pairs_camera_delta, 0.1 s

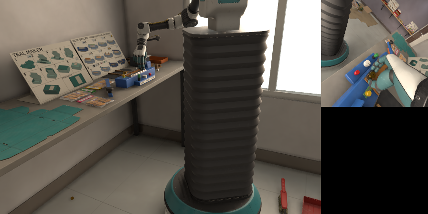R -114 -257 1707, 3 92 38, -22 38 -90, 30, tips 15 24 125, 23 69 125, 6 69 125, -10 40 66, -21 39 59. Base. Camera 1277, -5 -92 -38

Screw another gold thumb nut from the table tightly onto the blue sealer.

position x=+0 y=+1 z=+0 rotation rx=-1.0 ry=-20.2 rz=-8.9 grip=-25 thumb thumb_x=+1 thumb_y=+13 thumb_z=-3 index index_x=-1 index_y=-8 index_z=-1 middle middle_x=+0 middle_y=-7 middle_z=-2 ring ring_x=+0 ring_y=+0 ring_z=+0 little little_x=+0 little_y=+0 little_z=+0 | base forward=+0 left=+0 turn_left=+0.0
